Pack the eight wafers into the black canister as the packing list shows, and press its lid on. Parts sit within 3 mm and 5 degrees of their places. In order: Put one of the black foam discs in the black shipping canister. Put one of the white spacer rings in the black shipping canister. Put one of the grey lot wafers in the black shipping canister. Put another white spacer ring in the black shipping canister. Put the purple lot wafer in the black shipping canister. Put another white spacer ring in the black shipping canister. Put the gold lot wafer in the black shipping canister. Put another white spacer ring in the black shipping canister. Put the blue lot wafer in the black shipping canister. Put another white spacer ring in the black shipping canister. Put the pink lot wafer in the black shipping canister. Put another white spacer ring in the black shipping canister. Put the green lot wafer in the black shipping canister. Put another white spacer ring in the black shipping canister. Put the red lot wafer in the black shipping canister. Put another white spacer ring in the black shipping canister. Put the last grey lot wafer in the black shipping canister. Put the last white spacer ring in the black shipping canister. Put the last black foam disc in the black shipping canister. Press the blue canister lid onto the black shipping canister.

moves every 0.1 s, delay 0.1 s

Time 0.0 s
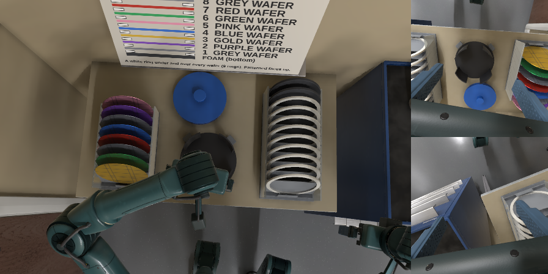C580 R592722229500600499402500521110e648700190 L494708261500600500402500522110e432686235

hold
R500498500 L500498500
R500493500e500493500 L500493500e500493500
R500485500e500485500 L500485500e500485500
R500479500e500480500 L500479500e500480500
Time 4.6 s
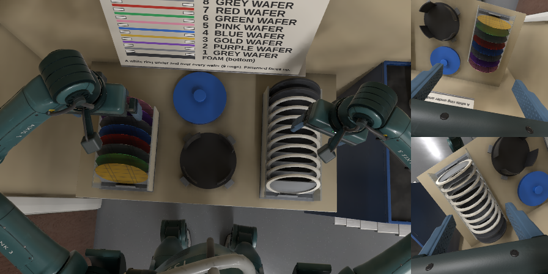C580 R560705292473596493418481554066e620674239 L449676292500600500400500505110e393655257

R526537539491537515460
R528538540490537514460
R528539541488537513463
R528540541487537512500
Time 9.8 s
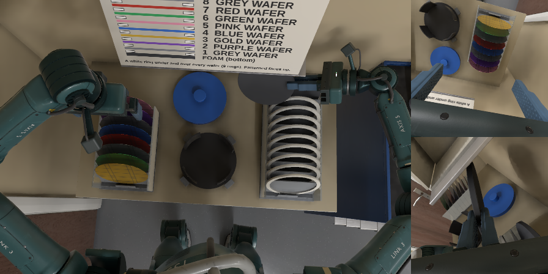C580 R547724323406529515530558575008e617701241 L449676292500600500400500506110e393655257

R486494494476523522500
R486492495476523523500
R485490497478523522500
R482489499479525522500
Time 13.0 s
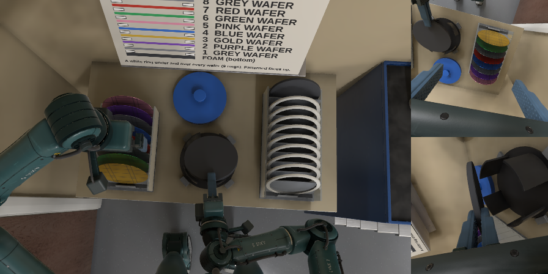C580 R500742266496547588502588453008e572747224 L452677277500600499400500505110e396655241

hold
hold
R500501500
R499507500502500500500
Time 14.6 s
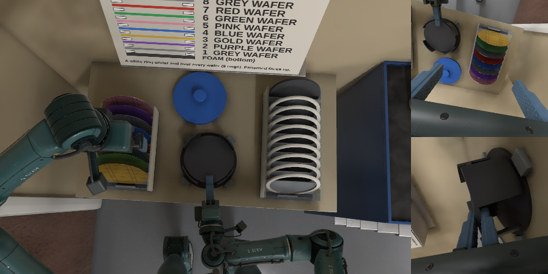C580 R499765265495523597501597477008e577750217 L452676276500600500400500505110e396655241

R500513499505500500500
R500513499505500500500
R500513499505500500500
R500512499505500501500
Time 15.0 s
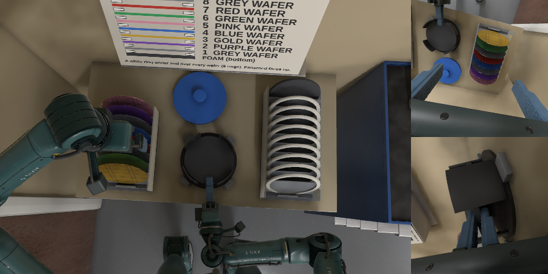C580 R499770265495516599501599484008e577751215 L452676276500600500400500505110e396655241

R500510500504500501500
R500506500502500500500
hold
hold
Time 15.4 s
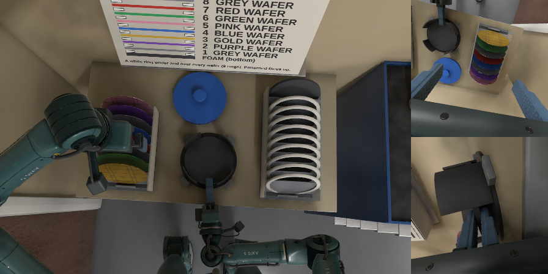C580 R498773265495513599501599487008e576752214 L452676276500600500400500506110e396655241

hold
hold
R500501501
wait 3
R500500501500500500515 L500500500500500500460
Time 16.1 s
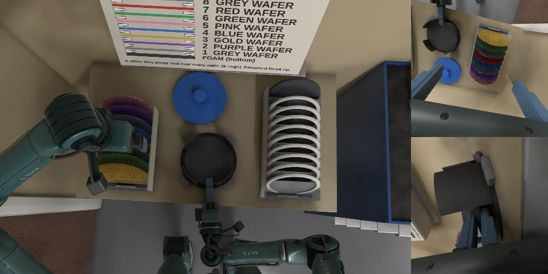C580 R498773265495512599501599488008e576752214 L452676276500600500400500505110e396655241

R500500501500500500508 L500500500500500500460
L500500500500500500460
L500500500500500500460
L500500500500500500460
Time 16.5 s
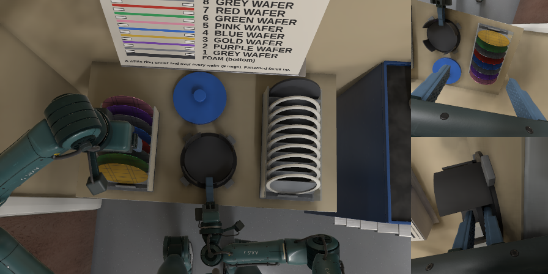C580 R498773266495512599501599488016e576752214 L452676276500600500400500506080e396655241

L500500500500500500460
L500500500500500500460
L500500500500500500460
L500500500500500500463
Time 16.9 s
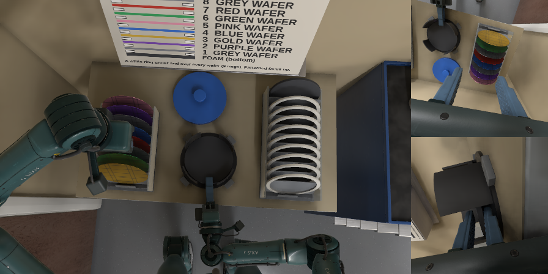C580 R498773266495512599500599488016e576752214 L452676276500600500400500505044e396655241

hold
hold
hold
hold
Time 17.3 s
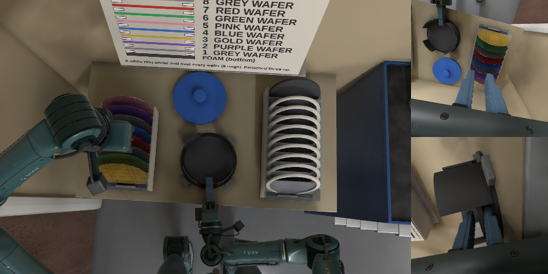C580 R498773266495512599501599488016e576752214 L452676276500600500400500505016e396655241

hold
R500500498496500500500 L499502501499499499500
R500500494489500499500 L498505502499497498500e496501497
R500500490483500499500e503499500 L496509503498495497500e493500493
R500499486479500499500e502499500 L494513503497493495500e490501491
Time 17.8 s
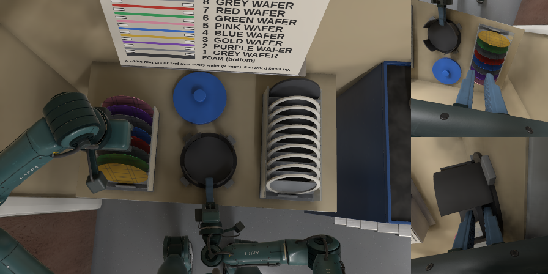C580 R499773264495523597501597477016e577752214 L451678277502600498400502503016e394655239

R500493488478499499500 L492516504496491494500e488504490
R500485494482497499500 L490520505495490493500e487507490
R501475501486494499500 L489523505494488492500
R502465507488490499500 L488526506493485491500
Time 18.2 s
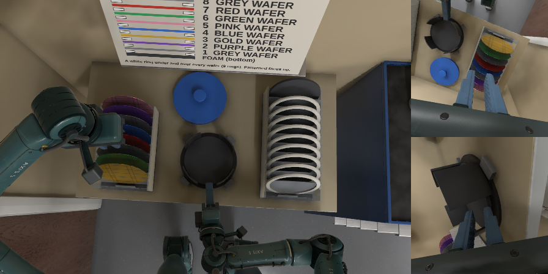C580 R499766260491553585505585447016e579750216 L447687279514599492402513485016e388659235

R508459517494485496500 L487527506492484491500
R516457531502481491500 L487528505492484491500
R524459541509480488500 L487528505492483491500
R528462546515480487500 L486528505492483492500
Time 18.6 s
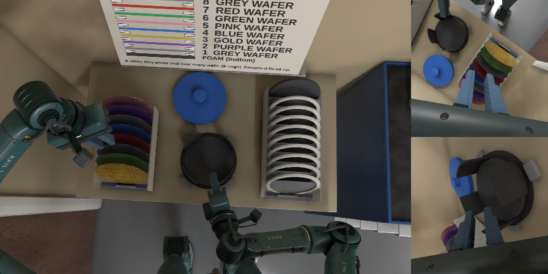C580 R504750270478556580526582449016e592737227 L442698281529595486410521462016e382668231

R533463546519478486500 L485528504492483492500
R538464543522477484500 L485527504492482492500
R542466535524477483500 L485527504492482493500
R545469526526476482500 L485527503492482493500
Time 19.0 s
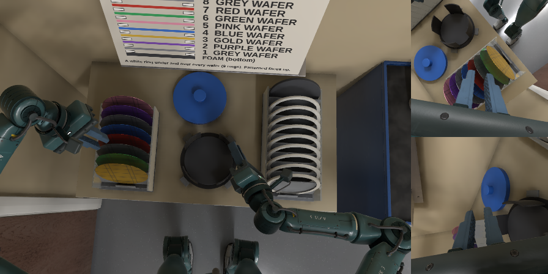C580 R519735290461538584556582488016e617714222 L435710283544588484427525437016e377675226

R548475513526474481500 L484527503492482494500
R549484499524474480500 L484526503491482494500
R550492487522473478500 L485525502491482494500
R549501477520472476500 L485524501491482494500
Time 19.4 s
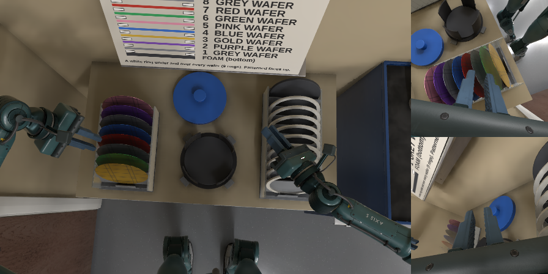C580 R544725292436523573572551547016e633696200 L428724284558581487453520414016e374680220

R548507470517472475500 L485523501491483494500
R547512464514472475500 L485523502490483495500
R547517460512470475500 L488521502490484496500
R544521458509468475500 L491518501490487497500
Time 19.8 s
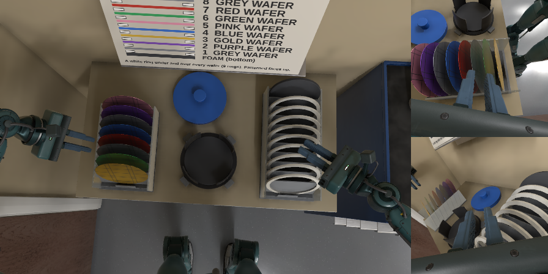C580 R563729279421533552559515580016e636687183 L422733285566575491475510404016e372684216

R539523461505468477500 L493516501491490498500
R531525468499470481500 L495513502492492498500
R521524477494475486500 L497510502494493498500
R508519488491483492500 L498507501495495499500
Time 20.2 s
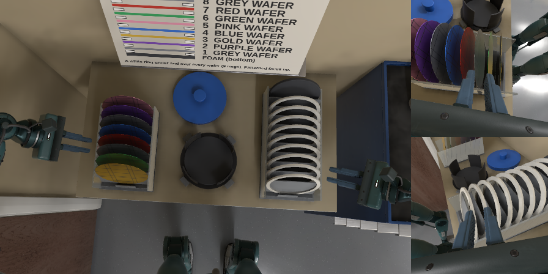C580 R579739264419556517518498598016e636686183 L419739285570571492490498400016e372685217

R500512495492490496500 L498504500
L499502500499499500500
hold
hold
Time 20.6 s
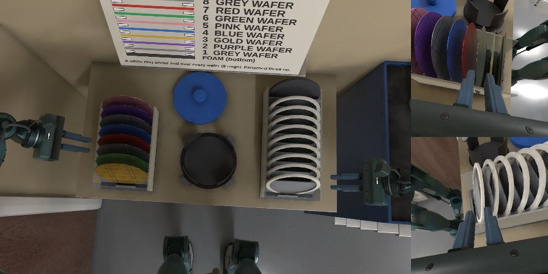C580 R580743261421561502506505600016e636688188 L419741286571570492494494400016e372686217

hold
hold
R499501501
hold
hold
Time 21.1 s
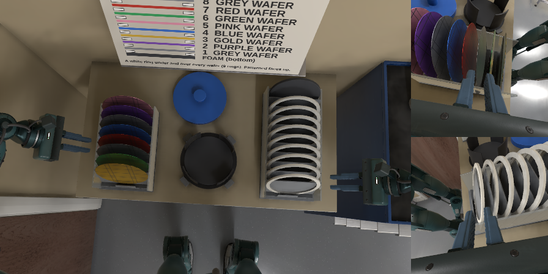C580 R580743262421561502506505600016e636689188 L419741286570570492494495400016e372686217

hold
R498502500497500500500
R496503501495500500500
R495505503492500501500
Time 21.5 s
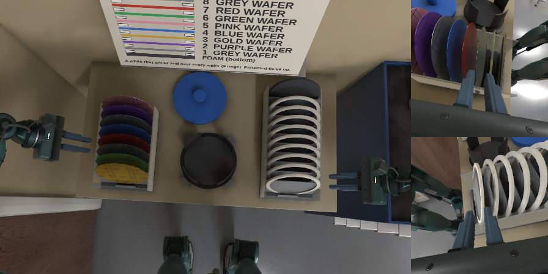C580 R579744262421561498506510599016e635689190 L419741286570570492494495400016e372686217

R493507504490500501500
R492508504489500500500
R491508502491500500500
R491508501493500501500
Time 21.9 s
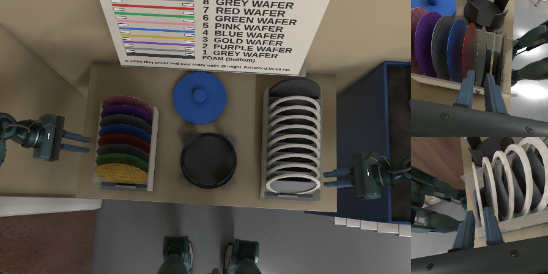C580 R576747263421560490506524597016e634692197 L419741286570571492494495400016e372686217

R491507500495500501500
R490507499497500500500
R490507498498500500500
R491507498498500500500
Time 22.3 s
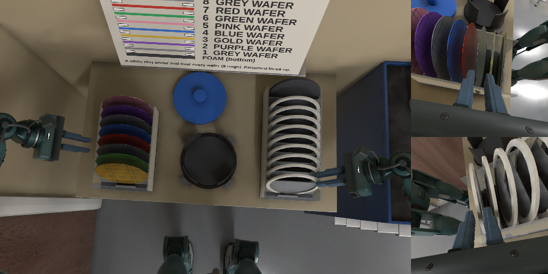C580 R571751263420559486506530595016e633694200 L418741286570570492494495400016e372686217

R492506498
R495504499
hold
R500500500
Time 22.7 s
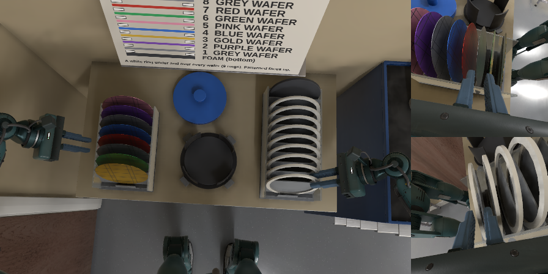C580 R569752262420559486506531595016e633695201 L419741286570570492494495400016e372686217

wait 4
R501499500
hold
hold
hold
R500500500500500500484
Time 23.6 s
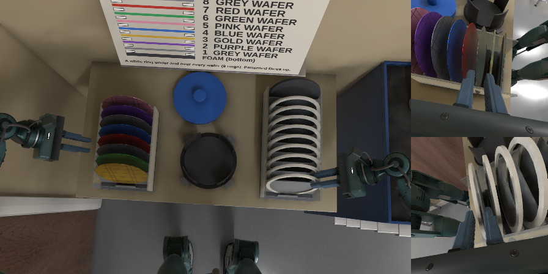C580 R569752262420559486506531595015e633695201 L419741286570570492494495400016e372686217

hold
hold
hold
R500495500501500501500
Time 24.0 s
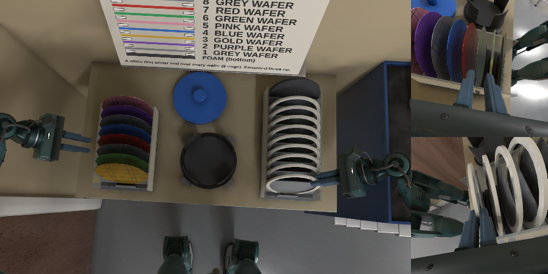C580 R569752262420559486506531595004e633695201 L419741286570570492494495400016e372686217

R501486500502501503500
R502476502503502506500
R503467504504502508500
R499458508504503510500
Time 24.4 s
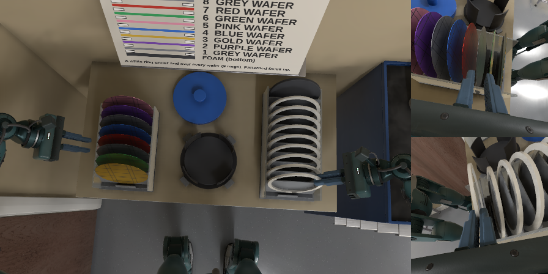C580 R570740264415551491506526596004e634693197 L419741286570570492494495400016e372686217

R493451512504503513500
R479450514504505516500
R461455516504508518500
R451470523500516517500
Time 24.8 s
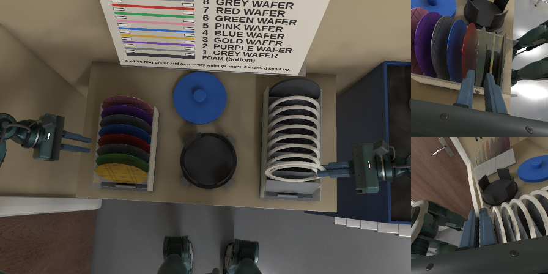C580 R558719271405530504511523597004e634692197 L419741285570570492494495400016e372686217

R453486535494526516500
R460499542489533515500
R464507544486537514500
R468511542485537513500
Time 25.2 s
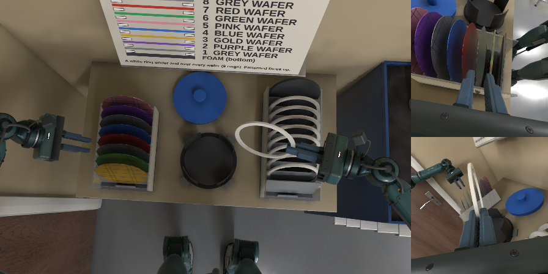C580 R540719289412514546547544576004e632697201 L419741286570571492494495400016e372686217

R470513538484536512500
R469513530483535512500e481527531
R468512520482535513500e473537534
R469511508482533514500
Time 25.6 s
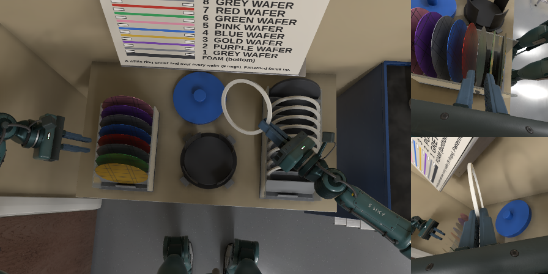C580 R526724300444517581565570530004e624709214 L419741286570571492494495400016e372686217

R468509497482531516500
R467507484482530517500
R466506469481529519500
R466508456480527521500
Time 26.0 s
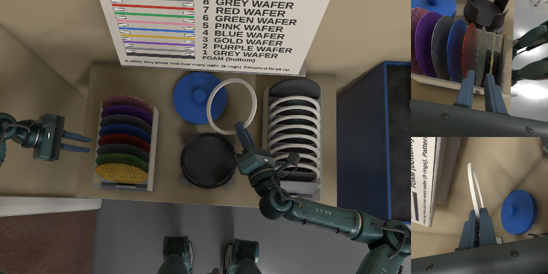C580 R513726293473529592549586487004e600729228 L419741286570571492494495400016e372686217

R468512449481524522500
R471519448484521521500
R477528456489518517500
R484531466493515512500
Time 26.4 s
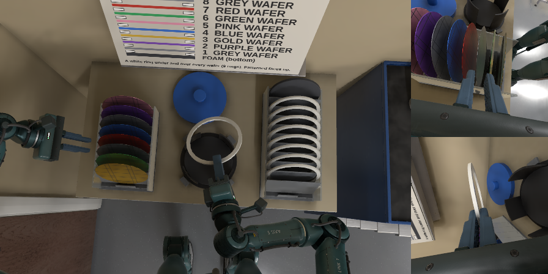C580 R501734272491546589513589456004e572747224 L418741286570570492494495400016e372686217

R491526479497509507500
R495517490500505504500
R498508496
hold
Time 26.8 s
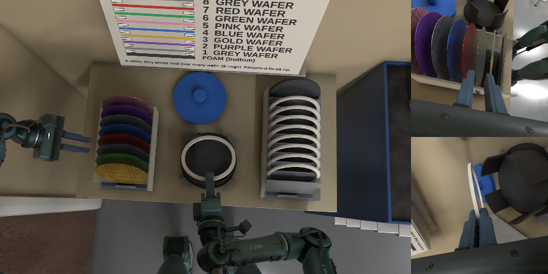C580 R499742266496547588502588453004e568751219 L419741286570570492494495400016e372686217

hold
hold
R500508501502500500500e507499500 L502502500498500500500
R500516502504500500500 L503504501495500500500
R501520502505500500500 L505507503492500501500
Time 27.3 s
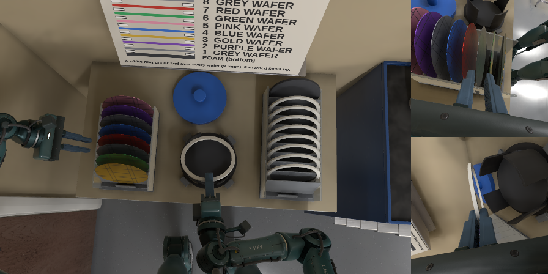C580 R499745266496544590502590456004e571751218 L419741286570570489494491401016e373686219

R501521501505499500500 L506508503490500501500e509500520
R501521501505499500500 L507509502490500501500e509499518
R501520501505500500500 L508509502491500500500
R501519501506500500500 L508509500493500500500
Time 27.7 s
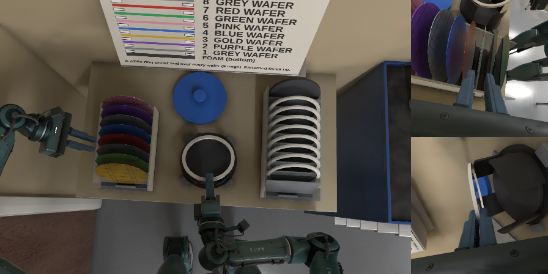C580 R499753267496538592502593462004e575752215 L422745287570569480494478403016e377686227

R501518500506500500500 L508508499495500500500
R501516499506500501500 L508508498497500501500
R500515499506500501500 L508508497498500501500
R500514499506500500500 L508508497498500500500
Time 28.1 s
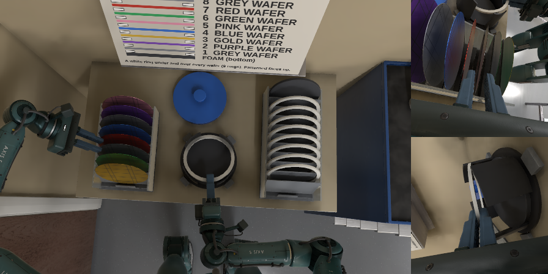C580 R499761266496529596501596471004e577753211 L425748286569568475494471404016e379688229

R500513499506500500500 L507507497498500500500
R500514499506500500500e501500499 L504504498
R500514499506499500500
R500512500505499500500
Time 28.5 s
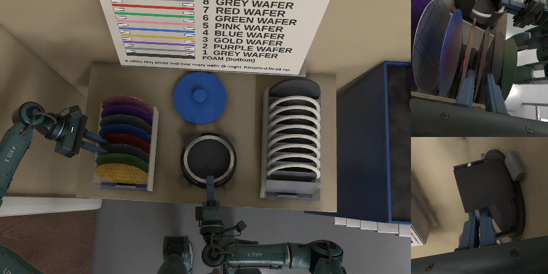C580 R499768266495518598501598482004e578753211 L428751285569567474494469405016e379688230

R501511499504500500500
R500506499
R500502500501500500500
hold
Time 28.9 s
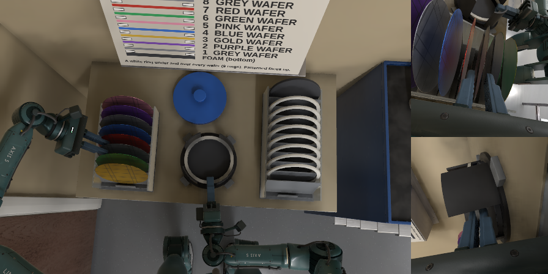C580 R499771266495514599501599486004e578754210 L428751285569567474494469405016e379688230

hold
R500500500500500500514 L500500500500500500484
R500500500500500500512
hold
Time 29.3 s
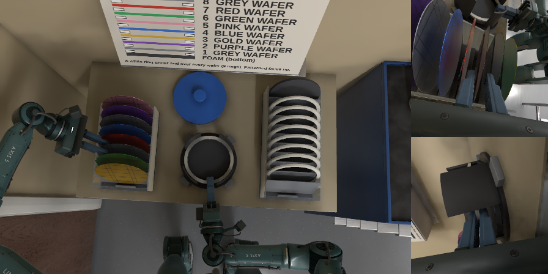C580 R499771266495514599501599486015e578754210 L428751285569567474494469405006e379688230

hold
R500500499499500500500 L500498500500500499500
R500500496493500500500 L499491501501499496500
R500500492486501500500 L497481501503498493500
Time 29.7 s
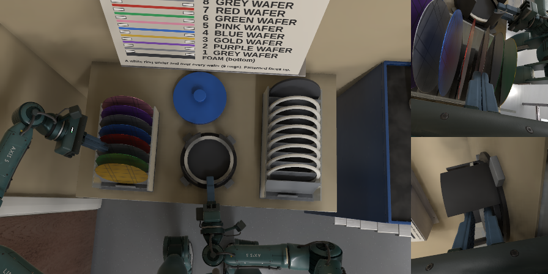C580 R499771265495516599501599484016e578754209 L428750285570567474494469405000e379688229

R500499487482501499500 L497472502503497491500
R501497486480500499500 L498465505502497489500
R501491490481498499500e500498504 L503456510502497487500
R500482496484496499500 L511450512503496485500
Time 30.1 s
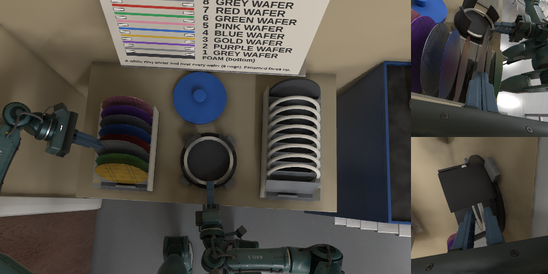C580 R499770260495542590502591458016e578754208 L427737287580556480494474404000e377687226

R501471502487492499500 L529453510503494482500
R503463509490488498500 L545463510501490480500e497499495
R511459523498484493500 L552483518498479482500
R519457537506480489500 L552501528495468486500
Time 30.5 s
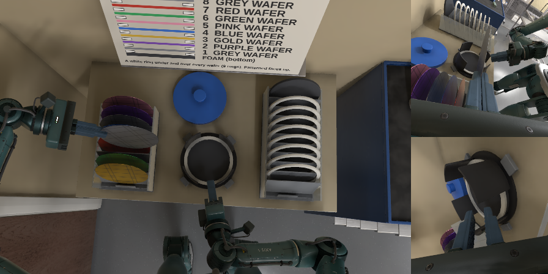C580 R501756263484557580513582444016e583748218 L442719293594533494502478402000e375687223

R525460545513479486500 L545513532492464489500
R529464548518479484500 L539517533490463491500
R534466546522479483500 L535518530488463494500
R538467542524478482500 L534516526486464495500
